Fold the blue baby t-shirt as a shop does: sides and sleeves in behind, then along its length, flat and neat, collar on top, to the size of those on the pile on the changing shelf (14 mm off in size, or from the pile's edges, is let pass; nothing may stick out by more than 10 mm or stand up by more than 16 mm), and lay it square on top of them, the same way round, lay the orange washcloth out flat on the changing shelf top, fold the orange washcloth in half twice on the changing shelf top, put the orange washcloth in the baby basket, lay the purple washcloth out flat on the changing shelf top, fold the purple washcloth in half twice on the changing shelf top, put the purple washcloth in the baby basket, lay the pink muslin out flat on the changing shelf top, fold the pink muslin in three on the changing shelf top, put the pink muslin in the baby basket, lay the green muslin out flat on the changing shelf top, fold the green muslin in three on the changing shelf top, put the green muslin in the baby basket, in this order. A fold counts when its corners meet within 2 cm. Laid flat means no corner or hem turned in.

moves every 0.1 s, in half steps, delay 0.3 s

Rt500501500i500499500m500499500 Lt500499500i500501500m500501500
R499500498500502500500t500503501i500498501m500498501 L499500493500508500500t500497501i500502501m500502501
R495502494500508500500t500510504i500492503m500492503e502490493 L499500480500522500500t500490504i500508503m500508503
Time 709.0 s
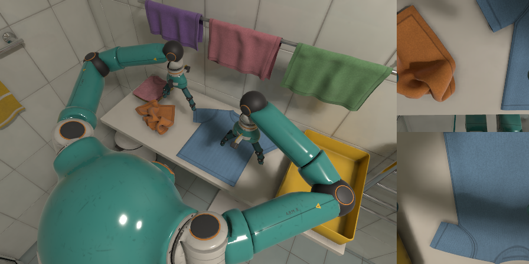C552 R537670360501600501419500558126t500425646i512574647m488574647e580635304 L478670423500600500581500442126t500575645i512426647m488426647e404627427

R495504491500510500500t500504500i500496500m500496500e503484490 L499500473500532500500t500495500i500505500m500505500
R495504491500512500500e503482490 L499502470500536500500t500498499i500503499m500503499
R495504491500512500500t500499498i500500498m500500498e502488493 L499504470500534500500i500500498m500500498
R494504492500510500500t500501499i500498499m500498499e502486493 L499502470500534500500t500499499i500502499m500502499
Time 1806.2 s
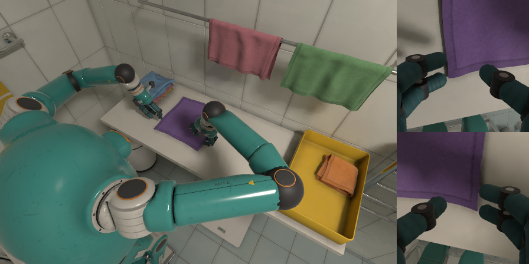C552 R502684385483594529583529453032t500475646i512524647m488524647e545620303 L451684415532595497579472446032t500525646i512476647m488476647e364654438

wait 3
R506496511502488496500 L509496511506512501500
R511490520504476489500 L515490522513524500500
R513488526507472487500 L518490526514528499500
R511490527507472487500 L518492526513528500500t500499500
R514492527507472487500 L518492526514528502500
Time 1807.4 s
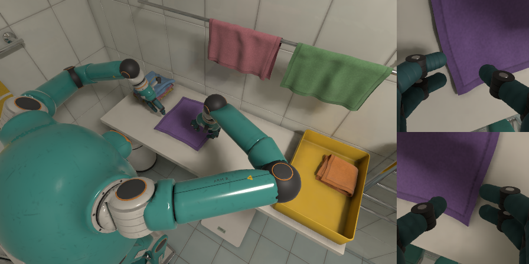C552 R505682391487595530595521476032t500475646i512524647m488524647e545620307 L455682422532595501563480425032t500525646i512476647m488476647e368650439

R514496527507474487500t500501500i500499500m500499500 L517498525514528499500i500501500m500501500
R515498529507474487500 L518498526514528499500
R515498529507472487500e495494519 L518498526514528502500
R515498529507472487500 L518498526514526502500
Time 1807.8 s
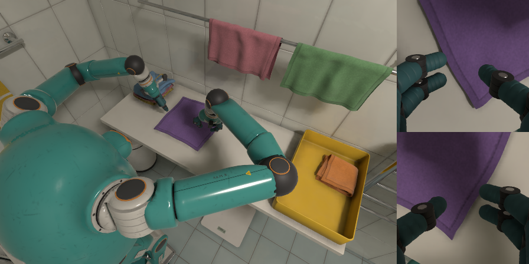C552 R508681397489594531599512498032t500475646i512524647m488524647e544620311 L459681427532595504546488412031t500524646i512476647m488476647e370647440

R515498529507474487500 L518498526516526500500
R514500530504472486500 L518502526514528502500
R514502530503472485500 L518502529512530503500
R517504530503472485500 L520502528514530504500
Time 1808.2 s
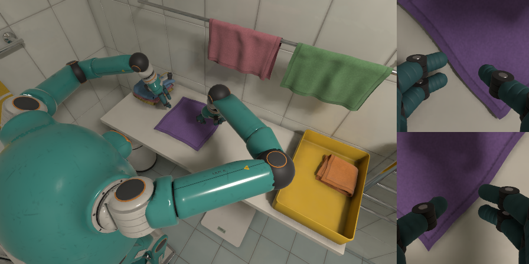C552 R511680403492594533598502518030t500476646i512523647m488523646e543620315 L463680433533594507526498404031t500524646i512477647m488477647e372645441

R517506530503470485500 L518504526515528503500
R517508530504470486500 L520506525515528503500
R515508532504472486500t500501500 L520508528514530504500t500499500i500501500
R515510532502472486500i500499500m500499500 L520510528514530504500m500501500
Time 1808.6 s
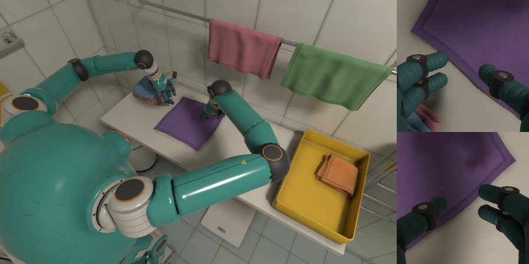C552 R515681410495594534591490541030t500476646i512523647m488523646e541621321 L468681440533594510502510401030t500524646i512477647m488477647e376642441

R516510533503472485500 L520510528514528504500
R516512533503470485500 L520512528514528504500
R518512532503470485500 L520512528514530504500
R518514532504472486500 L520512528514530504500
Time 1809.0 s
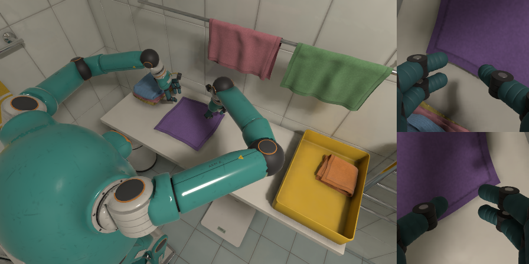C552 R519683417497594534578481560029t500477646i512523647m488523646e540623326 L472683446533594513480520404029t500524646i512478647m488477646e380641441

R517514530504474486500 L518512526512526503500
R511510520501484492500 L511508517508516501500
R503502508500494497500
hold
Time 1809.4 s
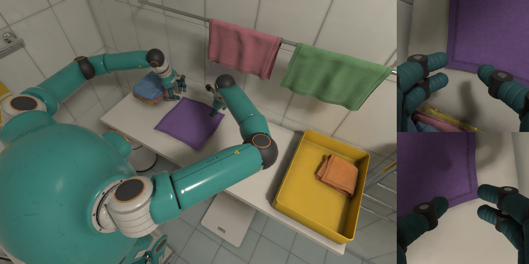C552 R523686424499593536561472574028t500477646i512522646m488522646e537625331 L477685452532593515459528413029t500523646i512478647m488478646e383640441

L500500500500500500500
hold
L502500499
hold
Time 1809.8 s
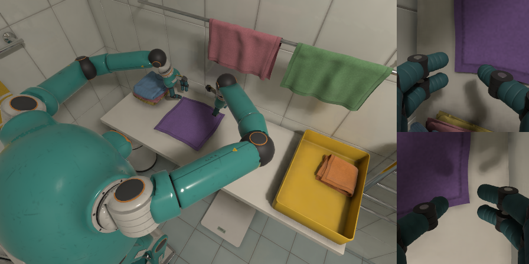C552 R523686426499593536556470577028t500477646i512522646m488522646e537625332 L477686453533593516455530416029t500523646i512478647m488478646e383640441

hold
hold
L500498500
hold
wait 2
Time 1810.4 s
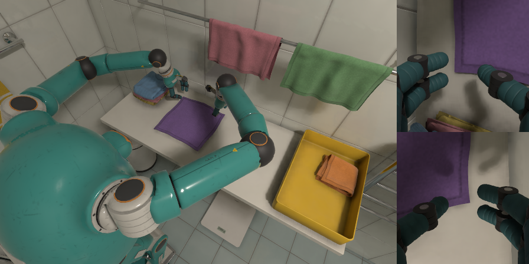C552 R523686426499593536556470577028t500477646i512522646m488522646e537625332 L478686453533593516455530416029t500523646i512478647m488478646e384640441

R503512508495498507500 L505512509491502502500t500499500m500501500
R510524515490496513500t500501500 L511524517483504504500m500501500
R511530517485496517500t500504499i500497500m500497500 L512528518478506505500t500496499i500503499m500503499
R509526511487496516500t500501500i500500501m500501500 L510524515480506503500t500499500i500501500m500501500
R503522508492496512500i500499500m500499500 L505520509487502503500
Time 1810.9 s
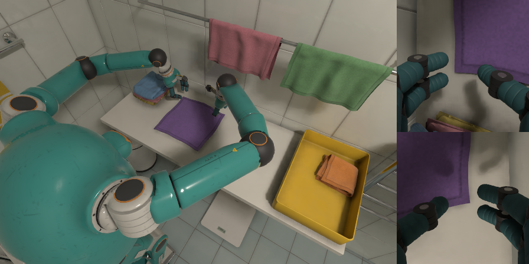C552 R524687426498594535556472578028t500477646i512522646m488522646e536626333 L478686453533594514454528416028t500523646i512478647m488478646e384640440

R502520503493498508500 L501518504491500502500
R501518502495498507500t500499500 L500518503491502502500t500501500
R501518502497498505500 L501520502491502502500
R501516502497498505500 L501518502493500501500
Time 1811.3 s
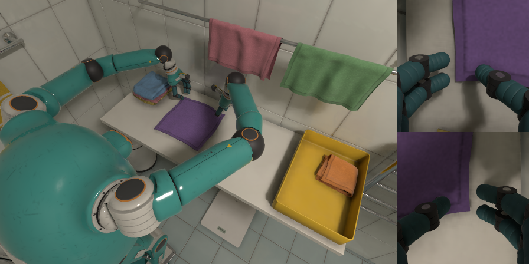C552 R525693429485595526556487582025t500479645i512521647m488521646e531631340 L480692456530595499451514414025t500521645i512479647m488479646e390642439

R501514502497500505500 L500514500493500501500
hold
R500504500498500501500
hold
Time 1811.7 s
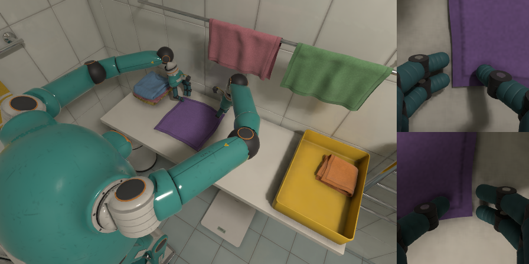C552 R525696429481595523555491583026t500478645i512521647m488521646e530633342 L480696457529596493450509414026t500522645i512479647m488479646e392643438

hold
Rt500499501
hold
Rt500501500i500498500m500498500 Lt500499500i500501500m500501500
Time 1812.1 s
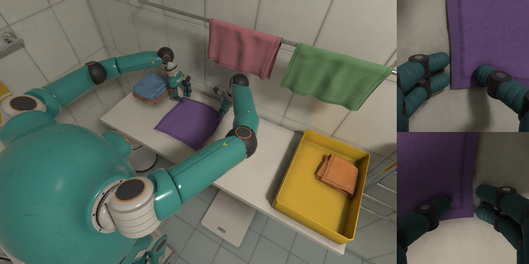C552 R525697429479595522556493583025t500479645i512521647m488521646e529633343 L480697456529595491450507414026t500522645i512479647m488479646e392644438

Rt500507498i500494499m500494499 Lt500495499i500505499m500504499
R499502498t500512496i500490497m500491497 Lt500500501i500501500m500501500
R500502497t500512496i500490497m500491497 L499500498t500496499i500503499m500503499
R500500497t500509497i500492498m500492498 L499500498t500492497i500507498m500506498
L499502498t500488495i500510497m500509497
R499500498t500504499i500496499m500495499 L499500498t500491497m500508498
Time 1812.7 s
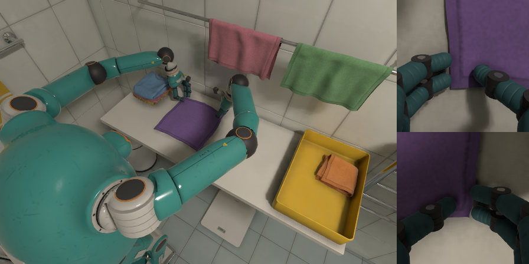C552 R525698429479595522556493583007t500489642i512512644m488513644e529634342 L480697456529595491450507414021t500519645i512481646m488481646e392644438

L499500498t500494499i500505499m500506499
R499500498t500504499i500497499m500496499 L499500498t500496500i500503500m500504500
R498500497i500497499m500496499 L498500497i500503500m500504500
Rt500504499i500496499m500495499 Lt500496499i500504499m500505499
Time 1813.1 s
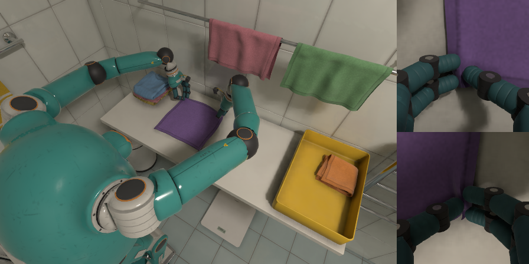C552 R525697428480595522556493583000t500492641i512508644m488509644e530633342 L480697456529595491450507414000t500508641i512491643m488490644e391644438

L500502497t500496499i500504499
R499500498t500505498 L500502497t500495499m500505499
R498502497i500496499m500495498 Li500503500
L499500498t500495498m500506498
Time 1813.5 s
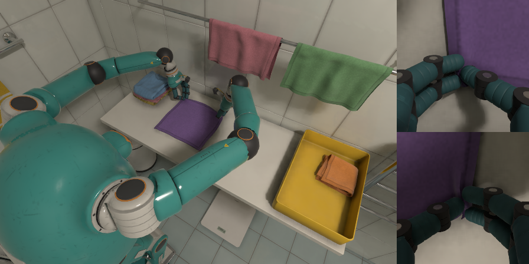C552 R525697428480595522556493583000t500493642i512507644m488509644e530633341 L479697456529595491450507414000t500506642i512494643m488492644e391644438

Rm500494498 L499502498t500495498i500503500m500507498
Lt500494498i500503499
Rt500506498i500496499 Li500503499m500508498
hold
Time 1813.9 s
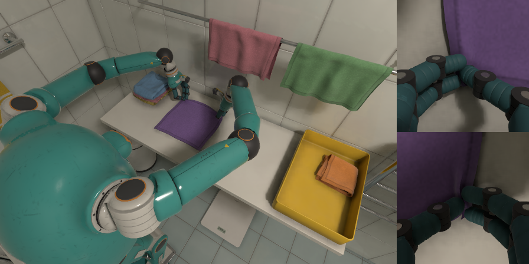C552 R524698427480595522556493583000t500493642i512507644m488509645e530633341 L479697455529595491450507414000t500505642i512496644m488491645e391644438

R500500500i500495498 Lt500494497i500504499
Lt500493497m500509497
Rt500506498m500493498
hold
R500498500502500499500 L500500500502500499500i500504499
R499492498508498497500t500507497i500494498 L499494498508502497500i500504498
R500488497511498494500 L498488497511504494500t500492496m500509496
R499484496511498494500m500492497 L498484497511504494500
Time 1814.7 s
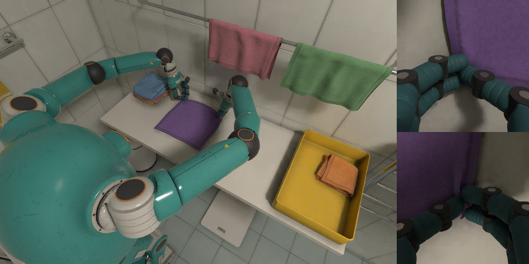C552 R524697427480595522556493583000t500493643i512507644m488509645e530633341 L479697455529595491450507414000t500505643i512497644m488492646e391644438

R496484495511496494500i500494498 L498484497511502494500m500509496
R496482495511496494500 L496484495511502494500
R498482494509498493500t500508497 L497484492511502494500
R495482494511500491500 L497482492512502493500
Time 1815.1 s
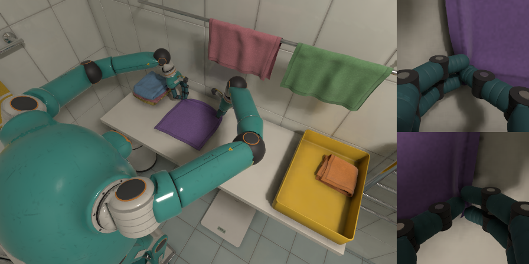C552 R524694427484594529553483583000t500493643i512506645m488508646e534632336 L479694455533594499448517416000t500505643i512498644m488492646e386643439

R493480491513500490500i500495498 L495480491514500492500
R493480488513500490500m500491497 L493480488514500492500
R490478487512500493500t500508496 L490478485512500493500
R488478484512500493500i500497499e513480472 L489478486513500494500
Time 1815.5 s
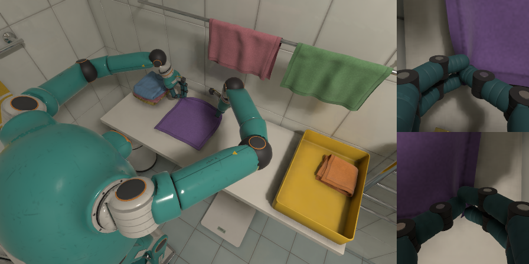C552 R523690425490592537551473582000t500494643i512503644m488508646e537629330 L478690453538592507449527418000t500505643i512498644m488492646e381642441

R492482486509500493500 L493482488511500494500e484502500
Ri500497499m500490496
L499500498500500500500
Ri500497499
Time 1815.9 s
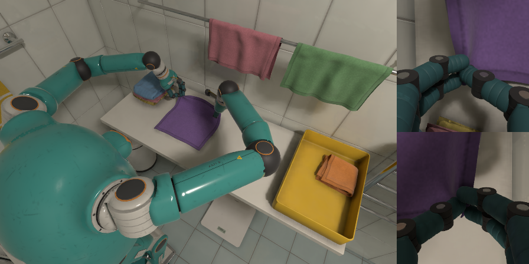C552 R521685423495589545549463579000t500494643i512502644m488508646e540625325 L476685451543589516451537421000t500505643i512498644m488492646e376642441

hold
L500500500
hold
Ri500497499 L501502502
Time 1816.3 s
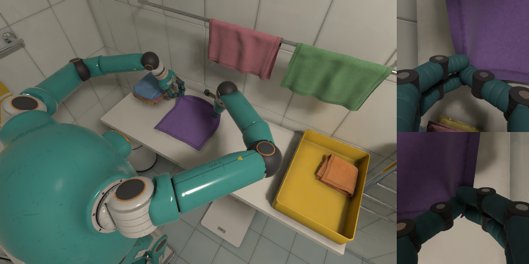C552 R521686423496589545549463579000t500494643i512502644m488508646e540625324 L476685450543589516451538422000t500505643i512498644m488492646e376642441

hold
Rt500508496
hold
hold
R493490491505502496500 L493490491506500498500
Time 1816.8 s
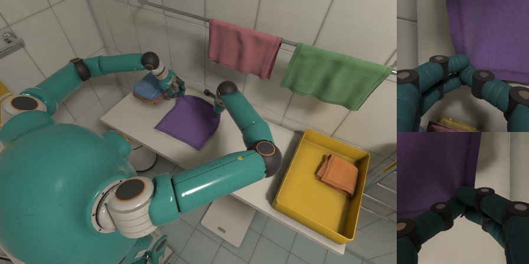C552 R521686423496589545549463579000t500494643i512501644m488508646e540625324 L476685451543589516451537421000t500505643i512498644m488492646e376642441

R487478480508502494500 L487480480510500497500
R484474474509500493500 L483476475512498496500
R483480475509500493500 L484480474511498494500
R482486474509500493500 L483484472511500494500
R483488472511500494500 L483488472511500494500
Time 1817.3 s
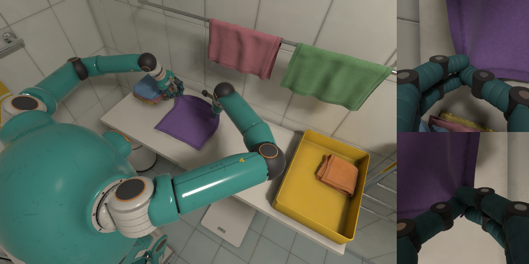C552 R520683420499588548548458577000t500494643i512501644m488508646e541624322 L474682448544587520451542423000t500505643i512498644m488492646e374641441

R482492471511500494500 L480492472509500495500
R481494469508500494500 L479494468508500497500
R478496466506500495500 L479496468508500497500
R478498466508500497500 L478498466509500495500
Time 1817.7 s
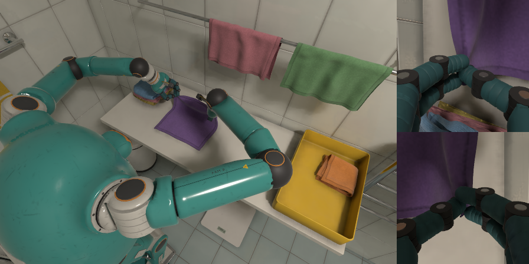C552 R515679414504583556546449573000t500494643i512501644m488508647e543622314 L470679442548583528454551427000t500505643i512498644m488492646e369641442

R478500466508500497500 L480500465509500495500
R479500468506500495500 L481500467506500495500
R479504468506500495500 L479504468508500497500
R479510468508502494500 L479508468508500497500
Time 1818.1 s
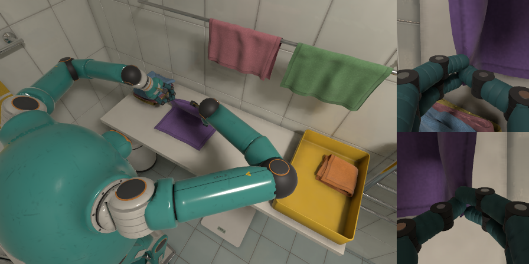C552 R511678407507579560544443570000t500495643i512501644m488508647e545622308 L465678434551579533456557431000t500504643i512498644m488492646e366642442

R482516468508502494500 L481516469508500497500
R483522470506500495500 L483522470508498497500
R483524472506500495500 L485522471509498495500
R484524474508502494500 L484524474508500497500
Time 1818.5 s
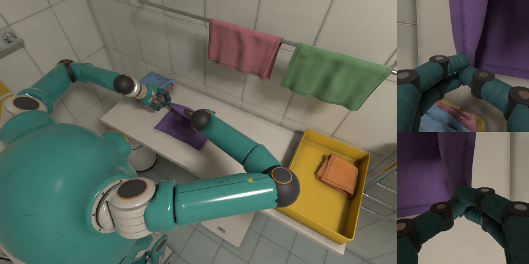C552 R507680401510576564542438567000t500495643i512501644m488508647e545624305 L461679429553576537458562433000t500504643i512498644m488492646e364643441

R484522477e500518497 L485522478507500499500t500493497
R487522480502502496500 L488522479504498499500
R491522482 L489522480504498499500
R490522485503500498500 L490520485
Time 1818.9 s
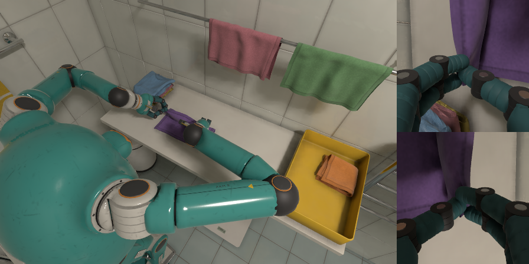C552 R503685394514572568540433563000t500495643i512501644m488508647e545629302 L458685422555572543460567437000t500504643i512498644m488492646e363650439

R490522485503500498500 L490522485503500500500
R490524485 L490524485503500500500
R492524486500502497500 L492524486
R493524488 L493524488
